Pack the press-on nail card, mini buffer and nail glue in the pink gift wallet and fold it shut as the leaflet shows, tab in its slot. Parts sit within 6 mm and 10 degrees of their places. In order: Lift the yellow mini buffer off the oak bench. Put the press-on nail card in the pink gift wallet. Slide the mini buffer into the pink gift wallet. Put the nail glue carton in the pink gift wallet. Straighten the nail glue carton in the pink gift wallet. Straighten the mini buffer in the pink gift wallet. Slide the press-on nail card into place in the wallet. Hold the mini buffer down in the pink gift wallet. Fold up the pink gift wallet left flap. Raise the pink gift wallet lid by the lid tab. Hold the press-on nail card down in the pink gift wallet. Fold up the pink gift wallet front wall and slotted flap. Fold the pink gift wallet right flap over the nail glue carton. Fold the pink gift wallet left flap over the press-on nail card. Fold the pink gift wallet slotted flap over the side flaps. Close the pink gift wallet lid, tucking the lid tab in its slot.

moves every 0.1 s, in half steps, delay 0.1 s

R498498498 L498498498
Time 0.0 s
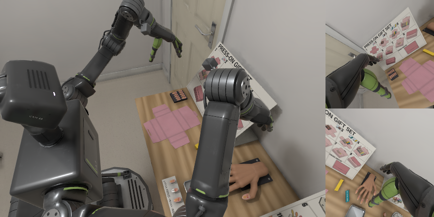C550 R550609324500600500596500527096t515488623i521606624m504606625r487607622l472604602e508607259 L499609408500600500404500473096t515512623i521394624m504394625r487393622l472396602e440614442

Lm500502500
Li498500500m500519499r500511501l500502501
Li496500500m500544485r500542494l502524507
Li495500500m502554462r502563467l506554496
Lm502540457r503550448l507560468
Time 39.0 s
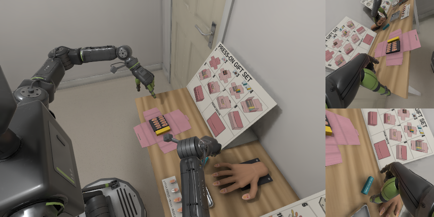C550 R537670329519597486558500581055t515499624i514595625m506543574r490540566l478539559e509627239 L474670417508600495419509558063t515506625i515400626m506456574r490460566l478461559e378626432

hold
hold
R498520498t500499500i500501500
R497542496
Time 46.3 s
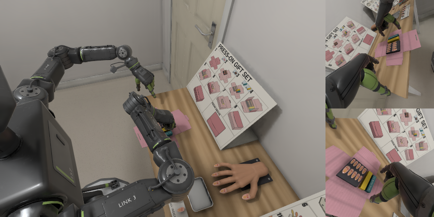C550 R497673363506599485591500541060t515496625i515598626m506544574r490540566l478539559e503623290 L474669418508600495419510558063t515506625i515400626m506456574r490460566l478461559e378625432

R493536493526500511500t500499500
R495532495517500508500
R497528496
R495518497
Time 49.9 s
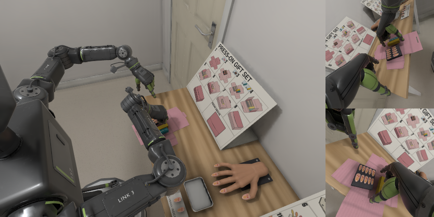C550 R489676377499600500591500542061t515496625i515599626m506544573r490541564l478539558e498630296 L474669418508600495419510558063t515506625i515400626m506456574r490460566l478461559e378625432

R530470435e531478445
R520480455l501500501e521482461
R507490481r500499501e506494487
R501496494e501502496
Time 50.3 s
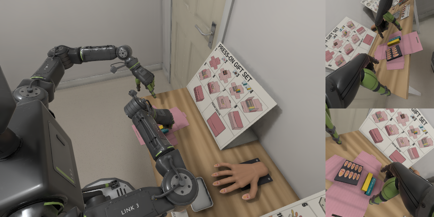C550 R495671366499600501591500542063t515494624i515600625m506544574r490541565l479539559e505626286 L475669417508600495419510558063t515506625i515400626m506456574r490460566l478461559e378625432

hold
hold
hold
R492514501t500504500i500496500
R486530504t500505501i500495501
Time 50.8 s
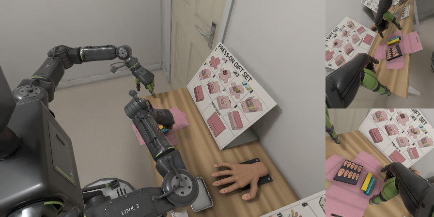C550 R495671366499600500591501542063t515494624i515600625m506544574r490540566l479539559e505626285 L474669417508600495419510558063t515506625i515400626m506456574r490460566l478461559e378625432

R488534504t500503500i500497500
R494526503t500504501i500496501
R496522499t500498500i500501500
R497520496t500503500i500497500r500500499
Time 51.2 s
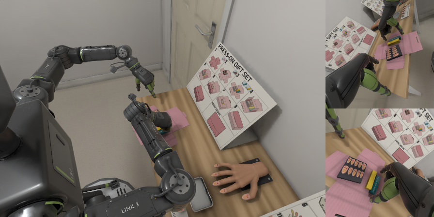C550 R493677367499600500591501542056t515499625i515595626m506544574r490540566l479539559e503630287 L474669417508600495419510558063t515506625i515400626m506456574r490460566l478461559e378625432

R500520498t500509501i500492501m500500497r500500497l500500497
R500518498t500513501i500488501
R500510498t500496499i500505499m500500501r500500501l500500501
Rl500500502
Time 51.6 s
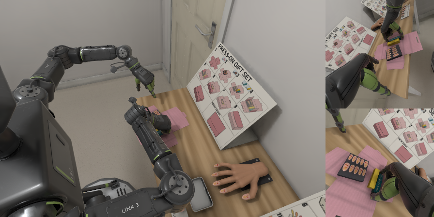C550 R493682367499600500591501541044t515506626i515587627m506544572r490540564l479540557e503633286 L474669417508600495419510558063t515506625i515400626m506456574r490460566l478461559e378625432

Rt500490498
Rt500496499
Rt500505500i500496500
Rt500506500
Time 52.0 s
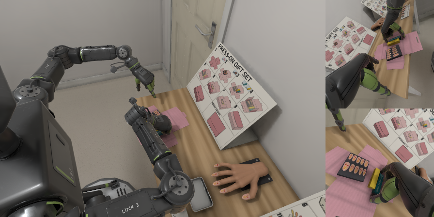C550 R493683367499600500591501542058t515497624i515596625m506544574r490540566l479539559e503633286 L474669417508600495419510558063t515506625i515400626m506456574r490460566l478461559e378625432

Rt500506499i500496500
Rt500505494i500496497
Rt500505493i500496496
Rt500503494i500495493
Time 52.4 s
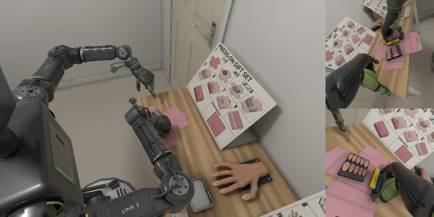C550 R493683367499600500591501542045t515506621i515589624m506544574r490540566l479539559e503633286 L474669417508600495419510558063t515506625i515400626m506456574r490460566l478461559e378625432

Rt500505492i500496493
Rt500505496i500498500
Rt500506500i501495503m500500499r500501499l500500499
Rt500507502i501489503m500500497r500500497l500500497
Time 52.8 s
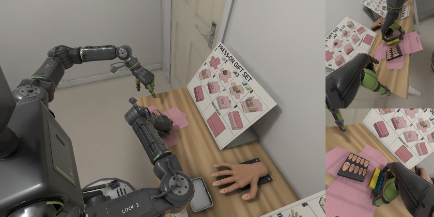C550 R493683367499600500591501542040t516510614i515588618m506544574r490540566l479539559e503633286 L474669417508600495419510558063t515506625i515400626m506456574r490460566l478461559e378625432

Rt500508502i501486501l501500497
Rt501510499i501488499m500500497r500500497
Rm500500497r500500497l501501498
Rm500500497r500500497l500500498
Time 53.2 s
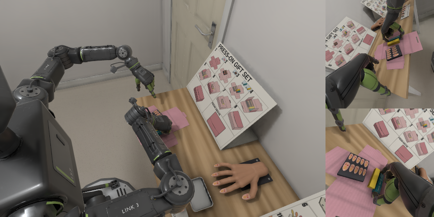C550 R493683367499600500591501542039t515510617i515585622m506544571r490540563l479540556e503633286 L474669417508600495419510558063t515506625i515400626m506456574r490460566l478461559e378625432

Rt499507498m500500497r500500497l500500498
R498494498m500500497r500500497l500500498
R499490496
R506492497500496500500m500500497r500501498l500501498
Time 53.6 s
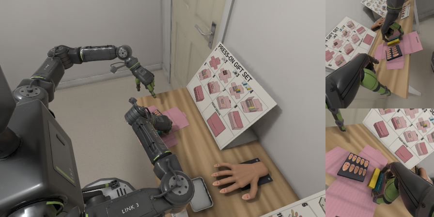C550 R493682367499600500591501541038t516513616i515588621m506544567r491540559l479540554e503633286 L474669417508600495419510558063t515506625i515400626m506456574r490460566l478461559e378625432

R510498497500492500500
R508502497
R503504495m500501498r499501499l500501499
hold
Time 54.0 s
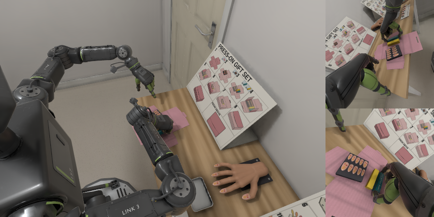C550 R494682367499600500589501545038t516513616i515588621m506544564r491541557l478541552e504633285 L474669417508600495419510558063t515506625i515400626m506456574r490460566l478461559e378625432

hold
Rr500502499
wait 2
Rt499503499i500493500
Rt501500500i500499500r500499500
Rt500498504i500502504
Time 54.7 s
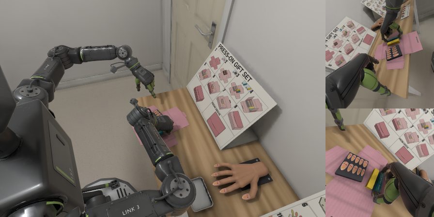C550 R494683367499600500589501545039t516513616i515588621m506545563r490543556l478542551e504633285 L474669417508600495419510558063t515506625i515400626m506456574r490460566l478461559e378625432

Rt500497507i500504504
Rt499491507i501507503m500499503r500499502l500499501
Rt498489504i500506501m500499507r500499504l501497503
Rt501490501i500503500m500498507l501498505
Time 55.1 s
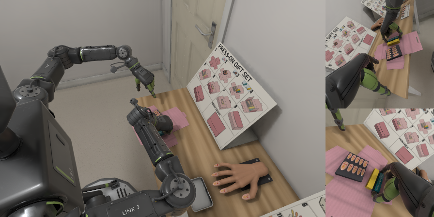C550 R494683367499600500589501545047t516508623i515594625m506545563r490542556l478542551e504633285 L474669417508600495419510558063t515506625i515400626m506456574r490460566l478461559e378625432

Rt502494500m500500506r500499506l500499503
Rt500497500m500500505l500500502
Rr500500504l500500502
Rr500500502
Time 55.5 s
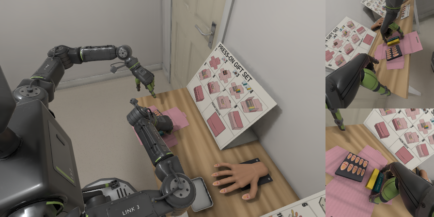C550 R494683367499600500589501545057t517498624i515597625m506543572r490540563l478539555e504633285 L474669417508600495419510558063t515506625i515400626m506456574r490460566l478461559e378625432

Rm500500501r500500502l500500502
R498492498t500499500
R497478496l500500502e503484504
R498470500e503478506
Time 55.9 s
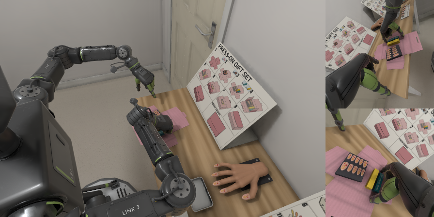C550 R494682367499600500589501545059t515497624i515597625m506543574r490540566l478539558e504633285 L474669417508600495419510558063t515506625i515400626m506456574r490460566l478461559e378625432

R499470506l501500501
R496476519
R492490531
R490506530
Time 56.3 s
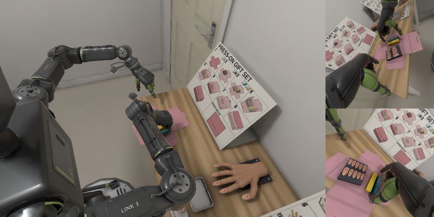C550 R494676370499600500589501545059t515496624i515597625m506543574r490540566l479539559e504629287 L474669417508600495419510558063t515506625i515400626m506456574r490460566l478461559e378625432

R494518515
R496524503
R498526498
R497520496
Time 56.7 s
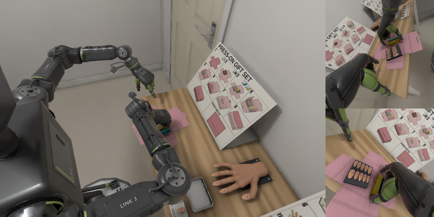C550 R492681374499600500589501545059t515496624i515597625m506543574r490540566l479539559e501631291 L474669417508600495419510558063t515506625i515400626m506456574r490460566l478461559e378625432

hold
hold
hold
Rt500505500i500494500
hold
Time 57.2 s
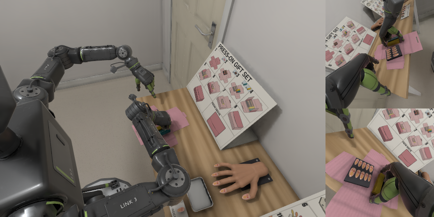C550 R492683373499600500589501545057t515497624i515595625m506543574r490540566l479539559e501633291 L474669417508600495419510558063t515506625i515400626m506456574r490460566l478461559e378625432

Rt500505500i500494500
Rt500504499i500494495
Rt500505496i500494493
Rt500506493i500496492
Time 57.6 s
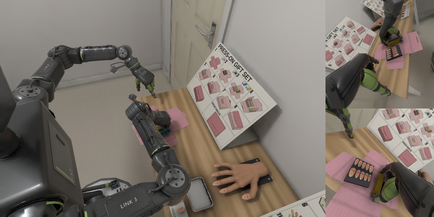C550 R492683373499600500589501545047t516503624i515587623m506543574r490540566l479539559e501633291 L474669417508600495419510558063t515506625i515400626m506456574r490460566l478461559e378625432

Rt500505499i500499502
Rt499506504i500494504m500500498r500500499l500500499
Rt500509504i501487503m500500497r500500497l500500497
Rt500510502i501486500m500500497
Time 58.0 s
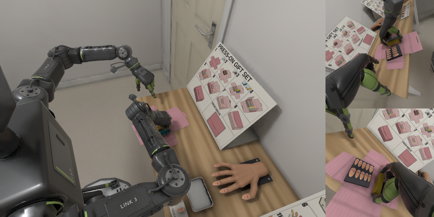C550 R492683373499600500589501545044t515506623i515587622m506543573r490540565l479539559e501633291 L474669417508600495419510558063t515506625i515400626m506456574r490460566l478461559e378625432

Rt501512500i501488499m500500497r500500497l501500497
Rm500500497r500500497
Rt501513499m500500497l501501498
Rm500500497r500500497l500500498
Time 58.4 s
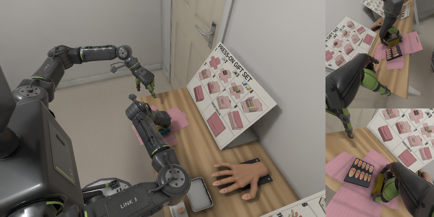C550 R492683373499600500589501545044t515505624i515585622m506543569r491540561l479539555e501633291 L474669417508600495419510558063t515506625i515400626m506456574r490460566l478461559e378625432

R500496498
R500492498m500500497r500501497l500500498
R497492496
R493496493m500500497
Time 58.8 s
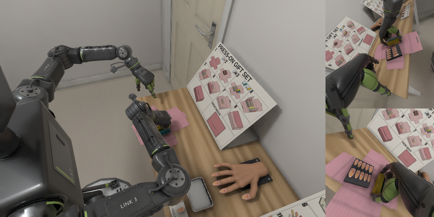C550 R492682373499600500589501545044t516506624i515585622m506543565r491541558l479540552e501632291 L474669417508600495419510558063t515506625i515400626m506456574r490460566l478461559e378625432

R493500493m500501498r499501499l500501499
R495504495
R497504496
Rr500501499l500501499
